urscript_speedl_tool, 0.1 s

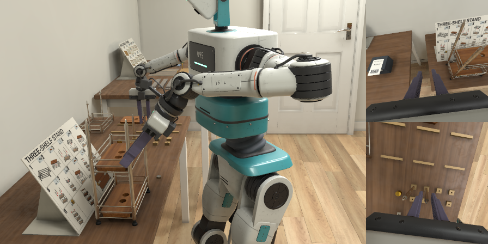R -217 623 1963, 1 100 0, 99 -1 -11, 28. L -166 425 1008, -64 77 6, 10 0 100, 32. Base. Camera 729, -1 31 95, 100 4 0

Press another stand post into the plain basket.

speedl(in_tool([-0.001, -0.002, 0.069, 0.00, 0.00, 0.00]), a=5) # right
rq_move(200) # right
speedl(in_tool([0.000, 0.000, 0.000, 0.00, 0.00, 0.00]), a=5) # left
rq_move(190) # left
set_base([0.000, 0.000, 0.00])
